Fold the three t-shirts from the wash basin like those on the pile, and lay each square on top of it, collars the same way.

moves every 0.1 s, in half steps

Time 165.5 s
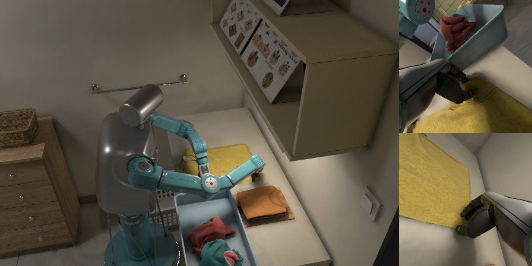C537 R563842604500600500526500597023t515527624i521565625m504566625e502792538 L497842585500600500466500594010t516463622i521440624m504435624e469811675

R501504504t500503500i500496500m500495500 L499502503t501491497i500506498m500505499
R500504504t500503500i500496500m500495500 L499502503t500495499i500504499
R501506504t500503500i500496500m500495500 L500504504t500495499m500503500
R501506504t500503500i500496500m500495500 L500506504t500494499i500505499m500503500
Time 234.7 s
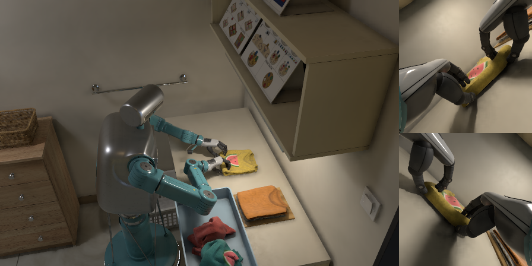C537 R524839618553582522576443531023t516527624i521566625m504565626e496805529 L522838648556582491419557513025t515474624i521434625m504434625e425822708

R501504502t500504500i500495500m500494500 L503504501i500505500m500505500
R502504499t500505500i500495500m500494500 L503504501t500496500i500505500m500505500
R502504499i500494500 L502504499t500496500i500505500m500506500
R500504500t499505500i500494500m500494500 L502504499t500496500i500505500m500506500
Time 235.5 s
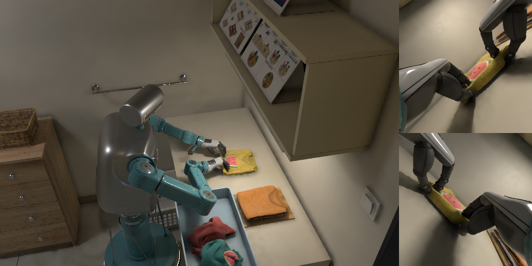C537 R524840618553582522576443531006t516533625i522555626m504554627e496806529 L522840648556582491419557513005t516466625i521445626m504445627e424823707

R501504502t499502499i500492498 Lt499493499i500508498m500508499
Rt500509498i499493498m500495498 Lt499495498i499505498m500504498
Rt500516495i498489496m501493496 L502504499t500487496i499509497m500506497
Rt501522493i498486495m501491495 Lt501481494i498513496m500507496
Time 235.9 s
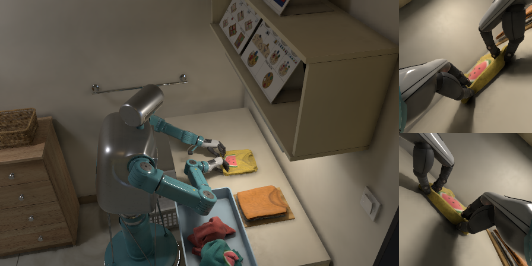C537 R525840618553582522576442531005t516533626i522553626m504552627e496806529 L522840648556582491419557513003t516466626i522447626m504448627e424823707

R500506500t501523492i498485494 Lt501478493i498515495m500508496
Lm501508496
hold
hold
R503492501 L503490501
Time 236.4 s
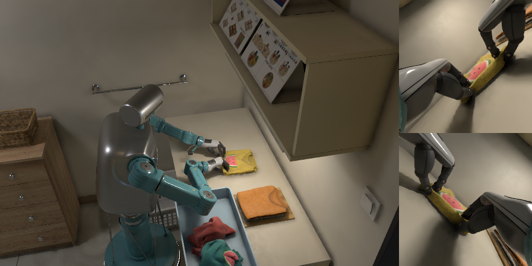C537 R524840618553582522576442531004t515534626i520553626m504552627e496806529 L522840648556582491419557513001t515464625i520448626m504449626e424823707

R505480502 L505478502
R507472501e509480501 L507470501
R509468501 L507468501501500497500
R509466501500500496500 L509466501500500494500e513488506
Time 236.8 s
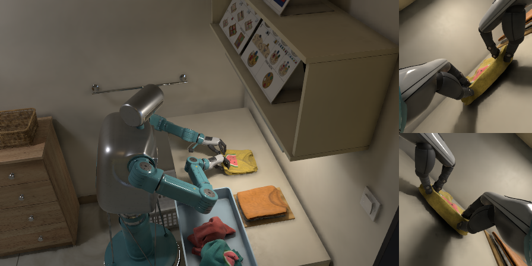C537 R526835619553582522576443531004t515534626i520552626m504552627e498803529 L524834648556582491419557513001t515464625i520448626m504449626e427821708

R512468502503500492500 L510466503498500490500
R513466501504500490500 L512466502498500490500
R513464501504500490500 L512466504499500487500
R513464501504502490500 L512464502499500487500
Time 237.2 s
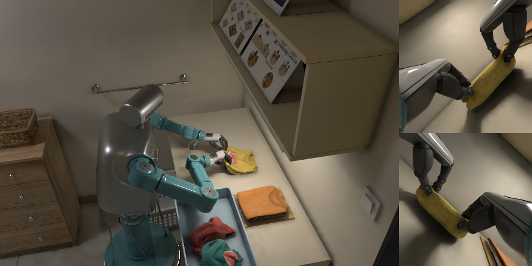C537 R528828619558578524572437529003t515534625i520553626m504552627e498800528 L526827649562578491423563512001t515464625i520448626m504449626e428820709

R512468502504502490500e506486500 L510468503497500488500
R507478501 L507480501499500492500
L503494501
hold
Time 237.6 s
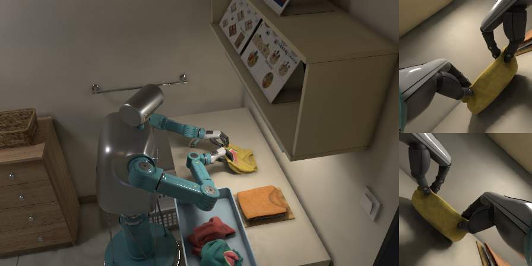C537 R530823619562575525569434528003t515534625i520553626m504552627e499798529 L528823649567574490427567512001t515464625i520448626m504449626e429820709

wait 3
R512484502502498495500 L512484502499498496500
R524466506503498492500 L521466504500498494500
R530456505503498490500 L526458505499498492500
R528456506504496490500 L526460507499498492500
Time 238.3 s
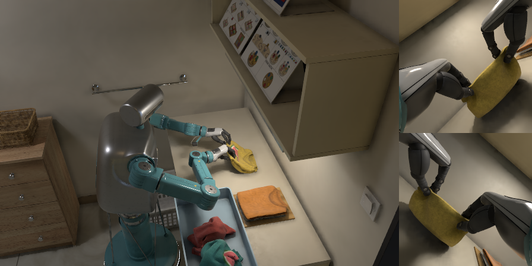C537 R534817620565571527566430527003t515534625i520553626m504552627e500796528 L531817650569571490429570511001t515464625i520448626m504449626e432819708

R527458504504496490500e509476494 L526460507498498490500
R530458505504498490500 L528460506498498490500
R530460505503498492500 L528460506498498490500
R531460503505496491500 L528460506498498490500
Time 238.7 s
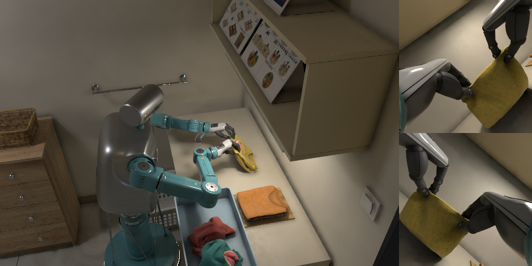C537 R540808622569566530561425527003t515534625i520553626m504552627e502792527 L537809651574566490434575509001t515464625i520448626m504449626e436819707

R533464502505498491500 L530462505499498492500e526488496
R534466504503498492500 L532464504499496492500
R533466506503498492500 L532466504499496492500
R535468505503500492500e505480502 L529466503499498492500
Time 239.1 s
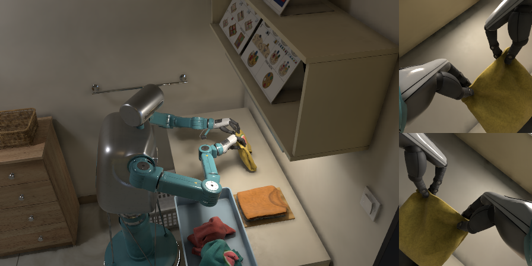C537 R547802622571562533556422526003t515534625i520553626m504552627e502789526 L543802652578562491438578507001t515464625i520448626m504449626e442817705

R535468507503500492500 L530466505501498491500
R535466507503498492500 L533466506499498492500
R536468505503498492500 L535468505499498492500
R536468505503500492500 L535468505499498492500
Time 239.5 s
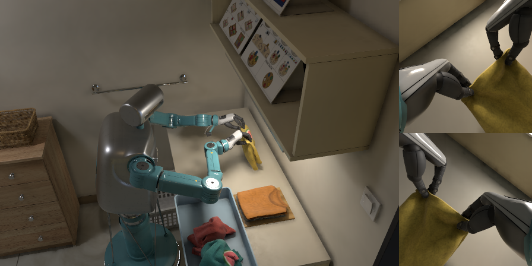C537 R555794624575557535551418524003t515535625i520553626m504552627e503785527 L551794653582557492443582505001t515464625i520448626m504449626e447815703

R535468505503500492500 L532468504499498492500
R533468506503498492500e505482507 L530468505499498492500
R532468504504498494500 L529466503501500493500
R527466504504500494500 L527464504501500493500
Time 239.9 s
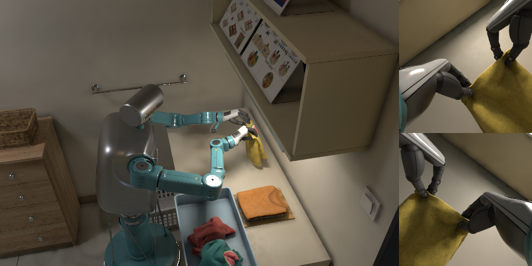C537 R562788625577552536547415523003t515535625i520553626m504552627e504782529 L557788654584553493447585504001t515464625i520448626m504449626e453813700

R526464505502500495500 L526464507500500494500
R526462505502500495500 L526464507498500494500
R526464505504500494500 L524466506500500494500e519480499
R522470506504500494500 L519470505500500494500
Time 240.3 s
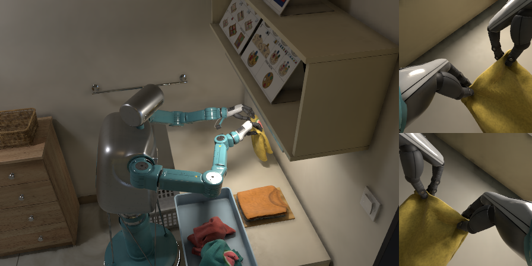C537 R567780626579549537544413521003t515535625i520553626m504552627e505780531 L563780655587550493451587504001t515464625i520448626m504449626e457809699

R514480503 L512482504
R504490500 L504492500
R500498500499500498500 L500498500499500498500
R500500500
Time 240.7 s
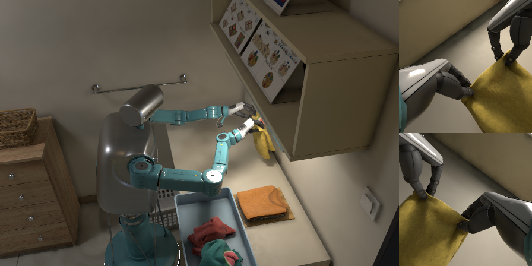C537 R570777626580547538542412520003t515535625i520553626m504552627e505779532 L565776655588547493453588504001t515464625i520448626m504449626e458808699

hold
B500498500
B499491500
B499481500
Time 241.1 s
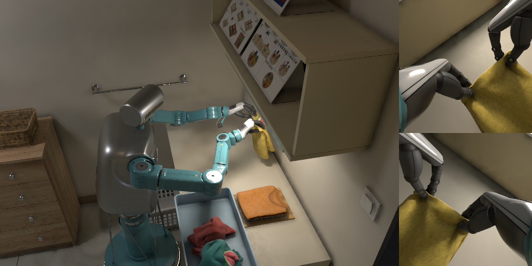C537 R570777626580547538542411520003t515535625i520553626m504552627e505779530 L565777655588547492453588504001t515464625i520448626m504449626e458808697

B499470500
B499460500
B499451500
B498444501
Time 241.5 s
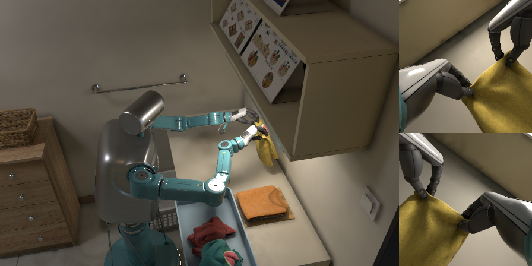C537 R572777612580547537542411520003t515535625i520553626m504552627e507779514 L567777641588547492453588504001t515464625i520448626m504449626e461808681

B498440501
B498437500
B498435500
B498434501
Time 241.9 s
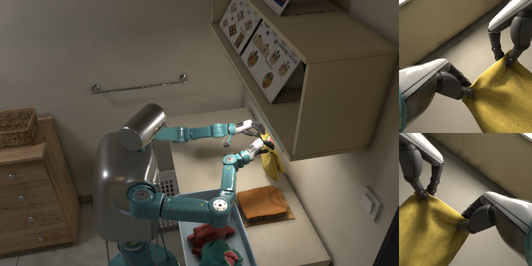C537 R576777581580547538542411520003t515535625i520553626m504552627e511779486 L571777610588547493453588504001t515464625i520448626m504449626e464808654

B498436501
B498440500
B499446500
B499453500
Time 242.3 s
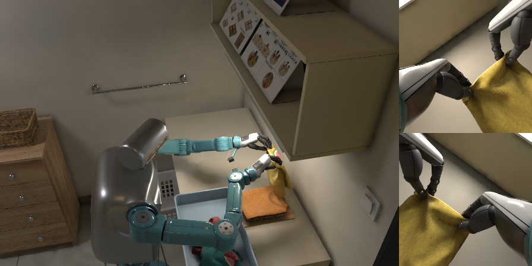C537 R580777555580546538542411520003t515535625i520553626m504552627e515779460 L575776584588547493453588504001t515464625i520448626m504449626e468808627

B499461500
B499471500
B499481500
B500492500
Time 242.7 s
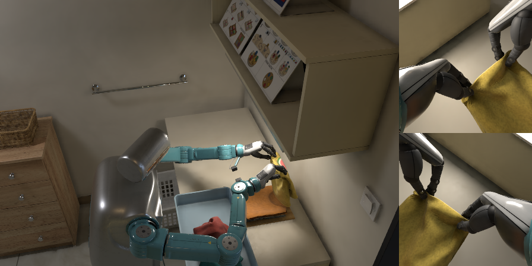C537 R582777542580546538542411520003t515535625i520553626m504552627e517779446 L577776571588547493453588504001t515464625i520448626m504449626e470808613

hold
hold
hold
hold
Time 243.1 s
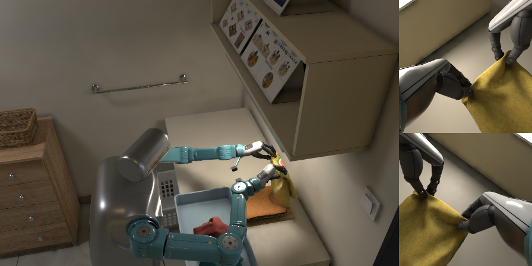C537 R582777542580546538542411520003t515535625i520553626m504552627e517779446 L577777571588547493453588504001t515464625i520448626m504449626e470808613

hold
hold
hold
hold
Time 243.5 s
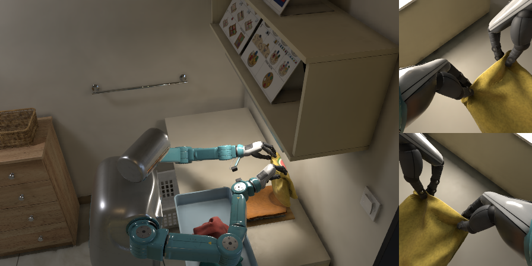C537 R582777541580546538542411520003t515535625i520553626m504552627e517779446 L577777570588547493453588504001t515464625i520448626m504449626e470808613

hold
hold
hold
hold
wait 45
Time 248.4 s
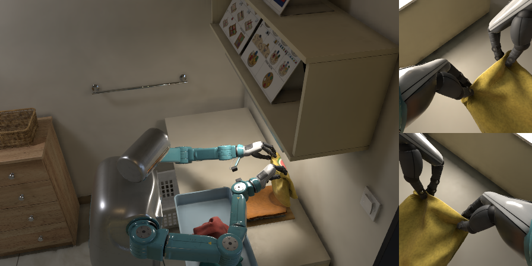C537 R582777541580546538542411520003t515535625i520553626m504552627e517779446 L577777570588547493453588504001t515464625i520448626m504449626e470808613

R519502505 L519502505
R539506510501500497500 L539506510499500498500
R551506514 L549508515500500496500
R549504515501500497500 L549508515500500496500
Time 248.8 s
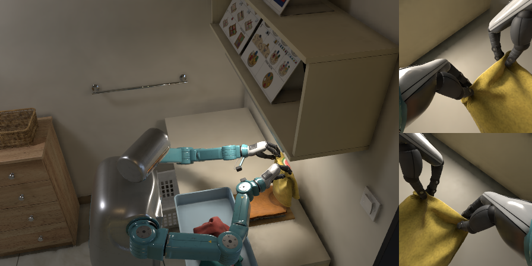C537 R589778543581546538541411520003t515535625i520553626m504552627e517780450 L583778572588546493454589504001t515464625i520448626m504449626e473808611

R546504512e499500530 L545506516500500496500
R540510508501500497500 L540512514
R529518508 L530520510499500498500
R516528507 L517524504
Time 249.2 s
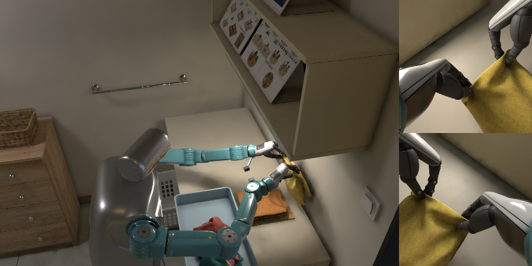C537 R597780545581544538540410519003t515535625i520553626m504552627e517781456 L592780575589544492456590504001t515464625i520448626m504449626e476807607

R508532503 L510530503
R504534500e497516508 L506534504
R502534499 L503534501
R498528501 L498528501
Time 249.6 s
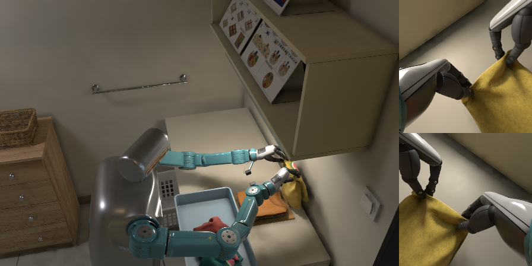C537 R598786546581544538540410519003t515535625i520553626m504552627e516784457 L593787575589544492456590504001t515464625i520448626m504449626e475811604

R489522500 L490520496
R481514497 L481512495501500502500
R476506494499502503500 L474506495
R474504495 L472504494501500502500
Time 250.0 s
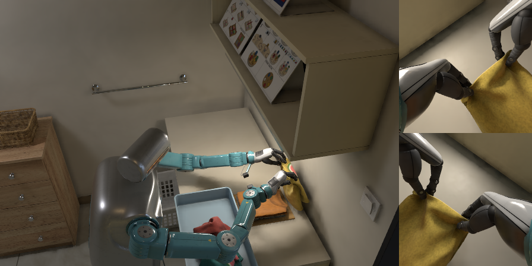C537 R595790545581545538540411519003t515535625i520553626m504552627e516787456 L590790574589545493455589504001t515464625i520448626m504449626e472814604

R472502494499500503500e503496481 L472504494499500503500
R470502495 L472504494499500503500
R470502495499500503500 L471504492
R470506495 L469504493501500504500
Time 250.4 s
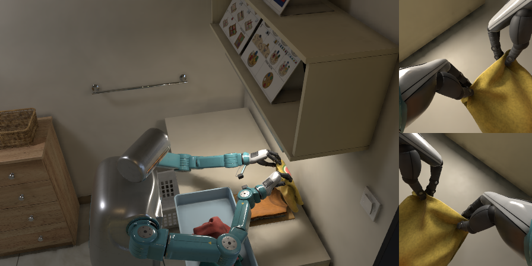C537 R589790544580546537542411520003t515535625i520553626m504552627e516787452 L584791573588546492454589504001t515464625i520448626m504449626e469816607

R468508496500500504500 L467508494502500506500e481500523
R468512496498500505500 L467514494500500506500
R468514496496500506500 L467516494500500506500
R467516494496500506500 L467516494500500506500
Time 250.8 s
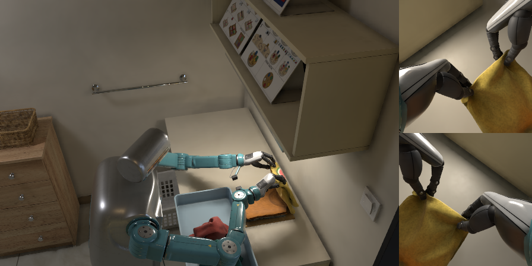C537 R582793543579550537545413521003t515535625i520553626m504552627e516788449 L577793572586550493450587504001t515464625i520448626m504449626e464817611

R467518494497500508500e498500486 L465516495501500508500
R467520494497500508500 L465516493501500508500
R467518494496500506500 L465516493500502506500
R469516493498500505500 L469516493500502506500
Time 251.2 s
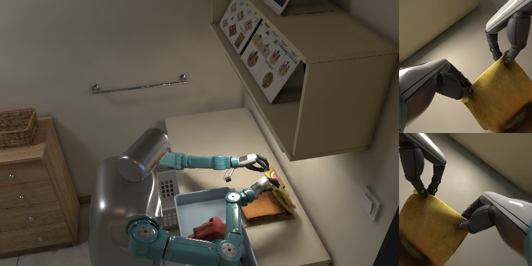C537 R575797542576554535549416523003t515535625i520553626m504552627e515789446 L569797570584554493446584505001t515464625i520448626m504449626e460818613

R481510495 L481512497500500504500
R491504499499500503500
hold
hold
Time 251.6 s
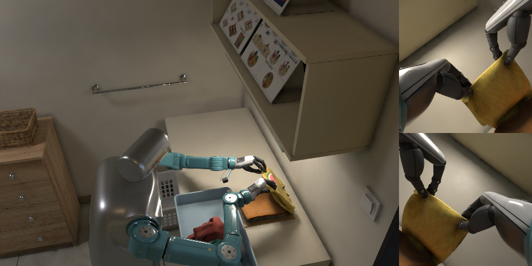C537 R572798541575556535551417524003t515535625i520553626m504552627e515790445 L567798570583556493444583505001t515464625i520448626m504449626e458819614

hold
hold
hold
R501498502
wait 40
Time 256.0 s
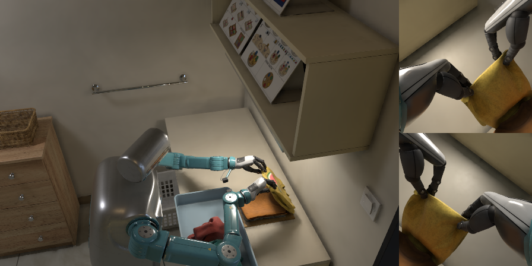C537 R572798541575556535551417524003t515535625i520553626m504552627e515790445 L567798570583556493444583505001t515464625i520448626m504449626e458819614

R486510497499500503500 L487510499500500504500
R472520494497500508500e499500492 L473522498502500510500
R467526492496500510500 L466526496503500512500
R469524493496500510500 L465524495500500511500
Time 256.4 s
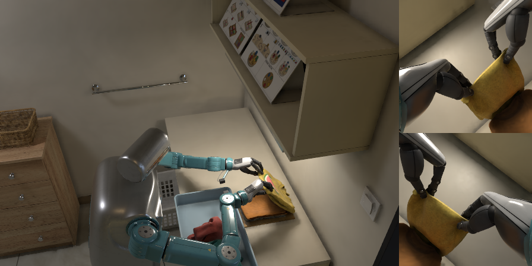C537 R568801540573560534554420526003t515535625i520553626m504552627e515790444 L563802570580560493440580505001t515464625i520448626m504449626e455819616

R470530495496500510500 L467528494500500511500e482500514
R468528496496500510500 L470526495502500510500
R468526496496500510500 L470526495502500510500
R468526496496500510500 L470528495501500513500
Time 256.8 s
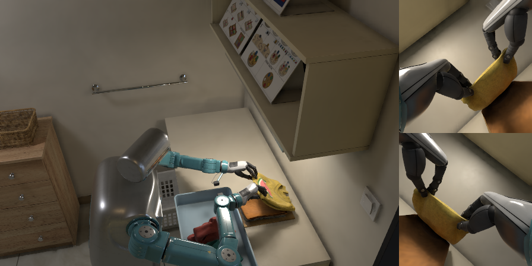C537 R562807539569565532559424528003t515534625i520553626m504552627e514792443 L557807569576565494435576506001t515464625i520448626m504449626e451819618

R473526496496500510500e500502500 L474526495501500513500
R478526498496500510500 L479524496501500513500
R480524499496500510500 L480526497501500513500
R480524497494500511500 L479526496501500513500
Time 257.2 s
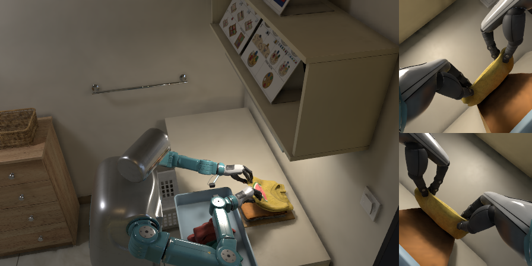C537 R556813539563572530565430530003t515534625i520553626m504552627e514793443 L551814568569572494428569506001t515464625i520448626m504449626e449819620

R480524497494500511500 L481524495501500513500
R481526497494500511500 L483524496501500513500
R484526498494500511500 L483524496501500513500
R484524498496500510500 L481524497503500512500
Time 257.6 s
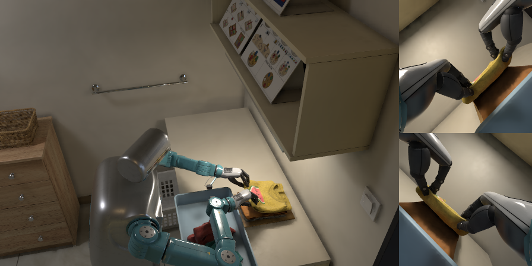C537 R552819538557578527570437533003t515534625i520553626m504552627e513795443 L546819567562578495422562506001t515464625i520448626m504449626e448819620

R486520497496500510500 L484522498503500512500
R488518496496500510500 L487518499501500513500
R488516498496500510500e501494504 L488516498500500511500
R488516498496500510500 L488516498500500511500
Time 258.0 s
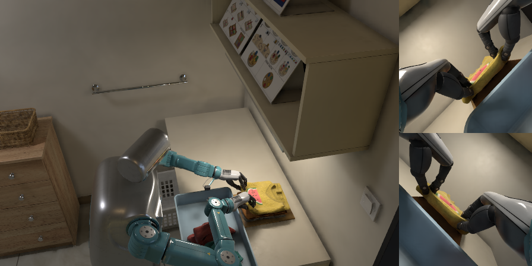C537 R549823537551582524575443535003t515534625i520553626m504552626e513795443 L543823566556583495417556507000t515464625i520448626m504449626e448819621

R490514497494500511500 L490516497501500513500
R490514497496500510500 L490512497502500510500
L495508498500500506500
R497504499499500503500
